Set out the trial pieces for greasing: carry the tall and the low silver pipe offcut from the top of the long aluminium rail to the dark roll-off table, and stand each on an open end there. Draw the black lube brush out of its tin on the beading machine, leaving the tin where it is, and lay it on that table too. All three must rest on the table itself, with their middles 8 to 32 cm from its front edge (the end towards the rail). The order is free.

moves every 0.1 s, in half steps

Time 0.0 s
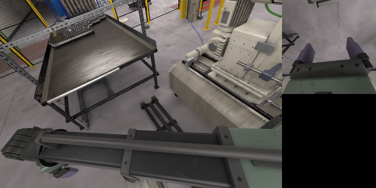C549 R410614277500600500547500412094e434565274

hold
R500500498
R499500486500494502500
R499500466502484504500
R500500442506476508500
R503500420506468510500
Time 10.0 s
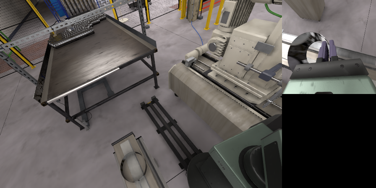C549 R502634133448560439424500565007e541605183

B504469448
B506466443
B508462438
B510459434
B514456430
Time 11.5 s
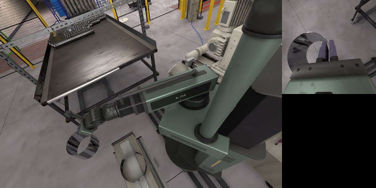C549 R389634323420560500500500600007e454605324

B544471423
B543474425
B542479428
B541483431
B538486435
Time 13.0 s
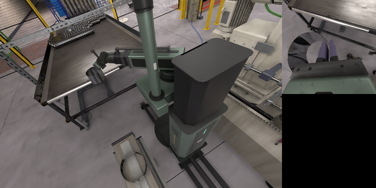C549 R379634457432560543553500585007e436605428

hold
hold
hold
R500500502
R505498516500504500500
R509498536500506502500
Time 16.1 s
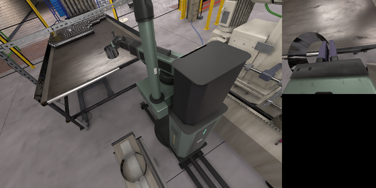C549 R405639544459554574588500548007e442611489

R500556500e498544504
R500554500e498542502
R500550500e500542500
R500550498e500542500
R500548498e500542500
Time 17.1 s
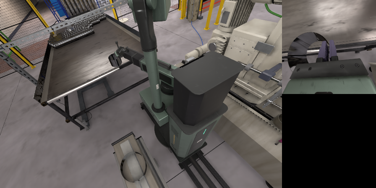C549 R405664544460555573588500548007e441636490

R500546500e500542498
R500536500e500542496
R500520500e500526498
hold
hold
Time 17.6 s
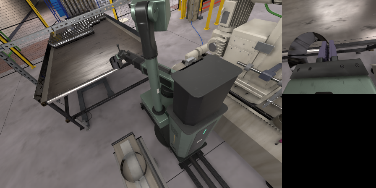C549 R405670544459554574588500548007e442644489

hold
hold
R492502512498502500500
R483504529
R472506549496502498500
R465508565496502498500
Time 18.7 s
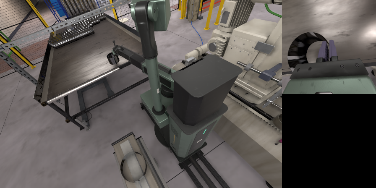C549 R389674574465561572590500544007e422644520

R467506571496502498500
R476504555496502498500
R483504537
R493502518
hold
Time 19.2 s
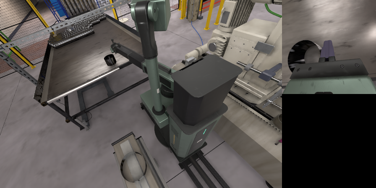C549 R383675588467563570591500542000e415644534

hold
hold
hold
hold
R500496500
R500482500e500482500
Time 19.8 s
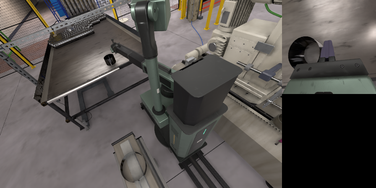C549 R383675588467563570591500542000e415644534

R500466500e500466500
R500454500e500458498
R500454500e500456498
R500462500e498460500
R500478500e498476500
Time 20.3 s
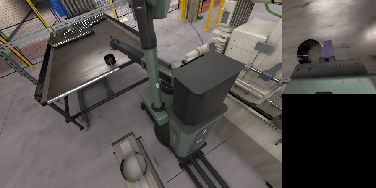C549 R383665587467563570591500542000e415633534

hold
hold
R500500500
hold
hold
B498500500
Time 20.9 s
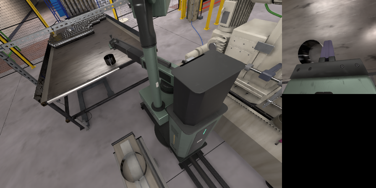C549 R383663587467563570591500542000e415633534

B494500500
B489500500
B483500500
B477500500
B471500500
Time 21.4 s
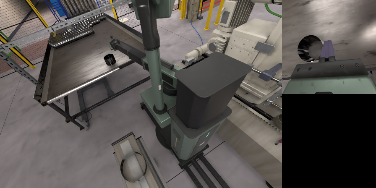C549 R387663581467563570591500542000e419633527

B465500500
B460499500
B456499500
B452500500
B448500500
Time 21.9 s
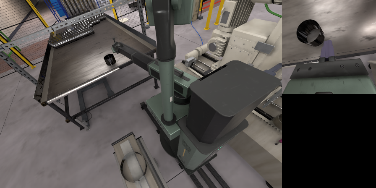C549 R397663561467563570591500542000e429633507

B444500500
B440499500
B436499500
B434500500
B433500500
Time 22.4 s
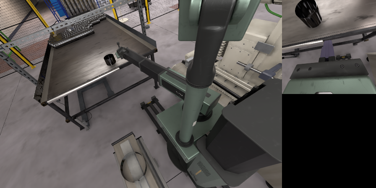C549 R413663530467563570591500542000e445633477

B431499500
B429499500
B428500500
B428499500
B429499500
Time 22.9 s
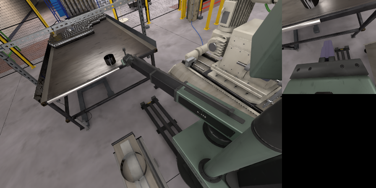C549 R432663495467563570591500542000e464633442

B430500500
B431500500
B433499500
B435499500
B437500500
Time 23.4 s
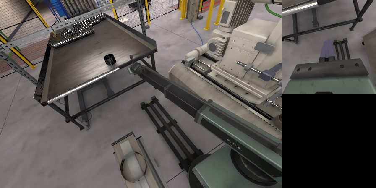C549 R450663462467563570591500542000e482633408

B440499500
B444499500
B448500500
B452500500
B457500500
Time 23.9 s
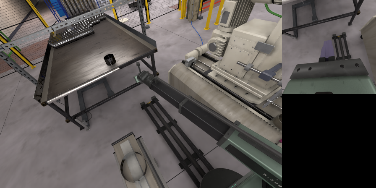C549 R464663434467563570591500542000e496633381

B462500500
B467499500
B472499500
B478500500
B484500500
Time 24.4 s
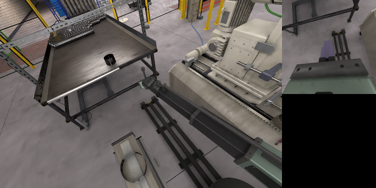C549 R472663419467563570591500542000e504633365

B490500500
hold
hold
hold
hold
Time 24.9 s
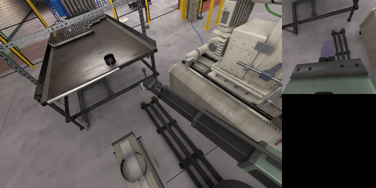C549 R473663417467563570591500542000e505633363

hold
R499498484500498500540
R500496462502498502540
R499494438504496502540
R499496418504492502540
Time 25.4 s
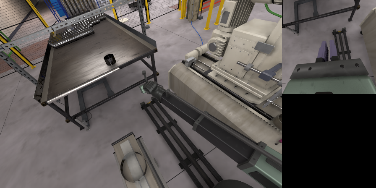C549 R473662409465562570590500544009e507632355

R498494402506492502540
R496492396506490504537
R494492392504490504500
R496492394504490504500
R496492394506488504500
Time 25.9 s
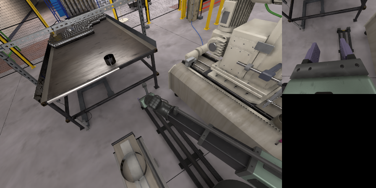C549 R472660380457557570585500552060e511633328

R494492392504488504500
R492492392504488502500
R492490392504486502500
R492492394504486504500
R492492392504486504500
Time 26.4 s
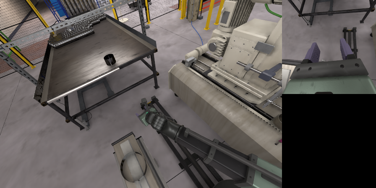C549 R470658346446552567578500563060e516632302

R490492392504484504500
R490492392504484504500
R490492392502484504500
R488492392502484504500
R488492392502482504500
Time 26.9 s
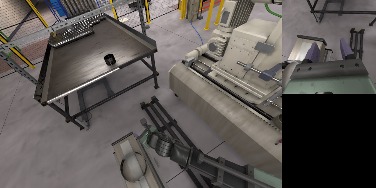C549 R467655316435547560567500574060e521633278

R488492392502482504500
R490492398502482504500
R490494410502484504500
R491496432502488504500
R494496454500490502500
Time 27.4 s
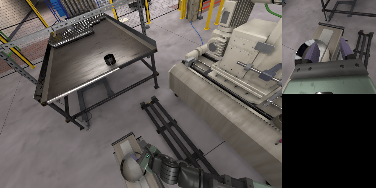C549 R465654292426543551557500582060e525633260

R497498476
hold
hold
hold
hold
R496508502498500496485
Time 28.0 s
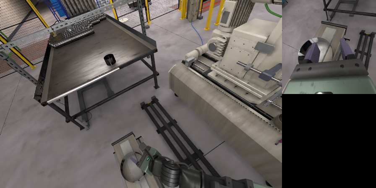C549 R464654290425544550555500583060e525632258

R494518502494500490500
R494526504491500486500
R494528506489500484500
R492532506489500482500
R494530506489500482500
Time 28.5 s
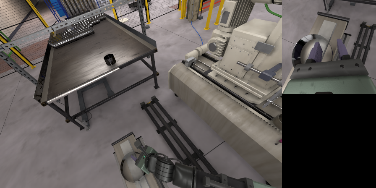C549 R462661292432558545555500583045e520633261

R496524504489500484500
R498518502492500488500
hold
R500504500500500498500
hold
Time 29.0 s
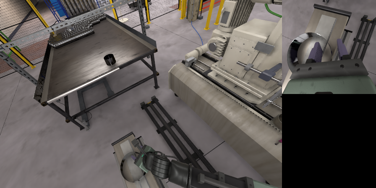C549 R462664292437565542555500583045e517632263

R500502500500500500460
R500502500500500500460
R500500500500500500460
R500500500500500500460
hold
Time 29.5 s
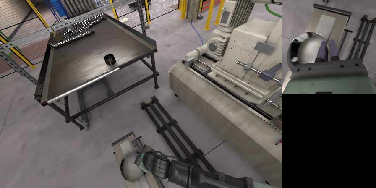C549 R462664292437565542555500583010e517632263

hold
hold
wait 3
R498494500502500506500
R498484502506498512500
R500470508513498519500
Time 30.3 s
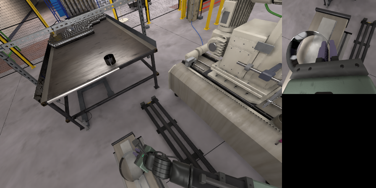C549 R462662293433560544555500584009e518632263

R503462520515502523500
R512474554511508516500
R522488589504516506500
R526496607500520502500
R528498609500520500500
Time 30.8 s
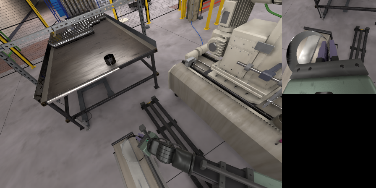C549 R467657313433550555564500577009e522633273

R528498607500518500500
R528498607500518500500
R530498607502520500500
R530500607500520498500
R530502607500518498500
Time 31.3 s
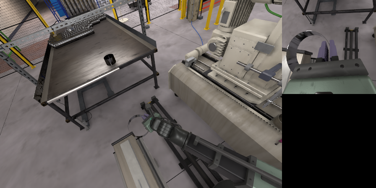C549 R475657343444551566576500565009e523633294

R532502607498518498500
R534506605496518496500
R534508605496516496500
R534510605494516496500
R534510605494516496500
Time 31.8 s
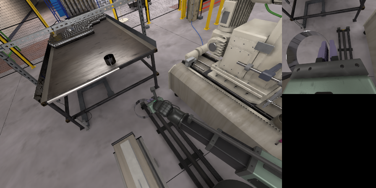C549 R484659372456555571585500553009e524633317

R532508605494516496500
R532508605494516496500
R532510605496514496500
R532510603496514496500
R530508603494514496500
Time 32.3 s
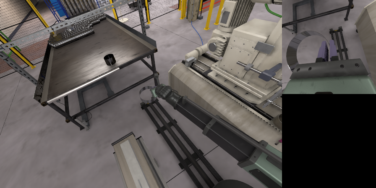C549 R494662401468560573591500541009e525633342

R530508605494512496500
R530508605494512496500
R528510603494512498500
R528508603494512498500
R528508601496510498500
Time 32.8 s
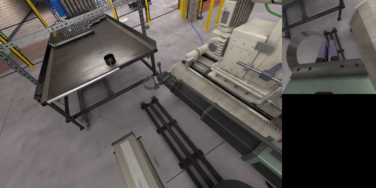C549 R502664430477565572595500530009e526632370

R526508593496510498500
R521506585496508498500
R517504565496506498500
R512502544
R505500520
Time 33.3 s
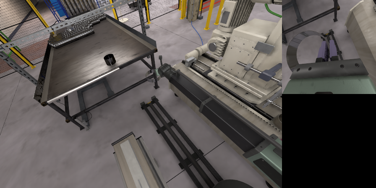C549 R507666448482568571597499525009e527633391

hold
hold
hold
R500508500e500508500
R500522500e500522500
R500538500e498536502
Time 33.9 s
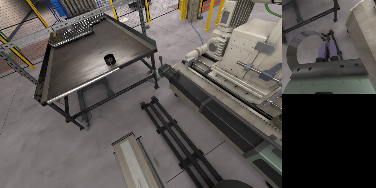C549 R507668448482568571597499525009e527635391

R500550500e498542504
R500556500e498544506
R500556500e498542504
R500552500502502502500e498542502
R500550500e500542500
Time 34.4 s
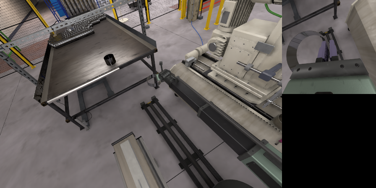C549 R507680448483569570597499525009e527647392

R500550500e500542500
R500544500e500542498
R500532500e502538496
Re502520496
R500502500
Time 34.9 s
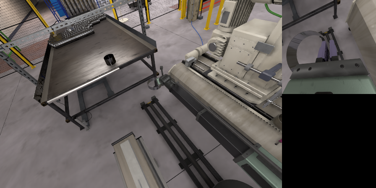C549 R507691448483568571597500524009e527657391

hold
hold
hold
B502500500
B506500500
B512500500
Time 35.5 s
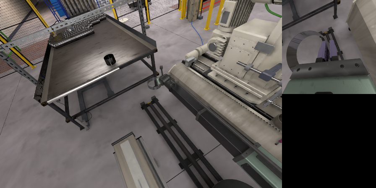C549 R506690449483568571597500524009e527657392

B519500500
B525501500
B531501500
B536500500
B542500500
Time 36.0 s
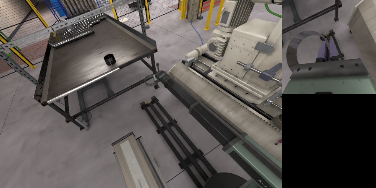C549 R499690462483568571597500524009e520657405

B547500500
B551500500
B555501500
B559501500
B563500500
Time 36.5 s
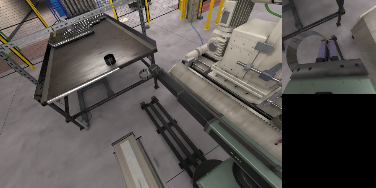C549 R485690488483568571597499524009e506657431

B566500500
B567501500
B569501500
B570500500
B571501500
